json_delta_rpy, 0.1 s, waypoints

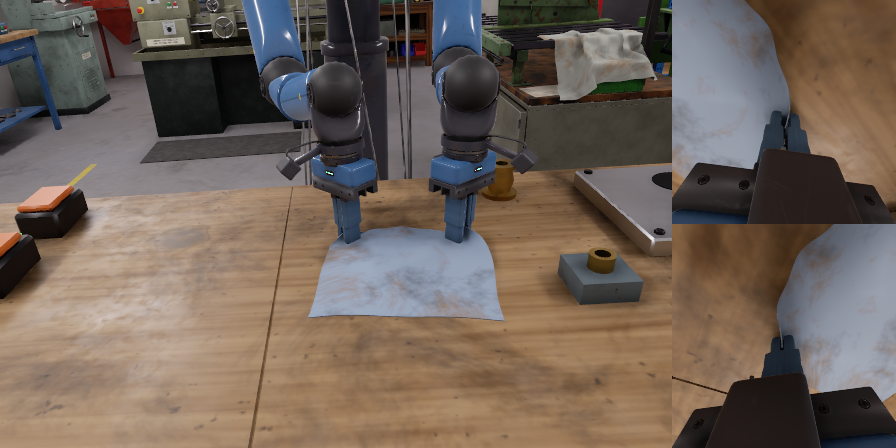R 588 -44 13, 4 4 -100, 77 64 5, 2. L 604 123 13, 4 -4 -100, -64 77 -5, 8. Camera 1310 -46 402, -89 -2 -46, 1 100 -6

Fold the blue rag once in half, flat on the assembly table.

{"right": {"position": {"x": 4.1, "y": 4.5, "z": -6.0}, "rotation": {"roll": -0.3, "pitch": 0.4, "yaw": 0.0}}, "left": {"position": {"x": 3.9, "y": -1.5, "z": -4.0}, "rotation": {"roll": 0.1, "pitch": 0.2, "yaw": 0.1}}}
